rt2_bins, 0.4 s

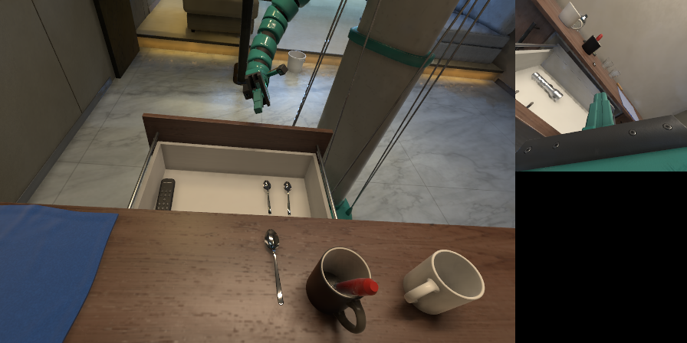R 392 -116 294, 72 69 -6, 32 -26 91, 0. Camera 877 277 704, -55 -40 -73, -69 72 12

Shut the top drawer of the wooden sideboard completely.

0 105 76 79 86 102 136 254
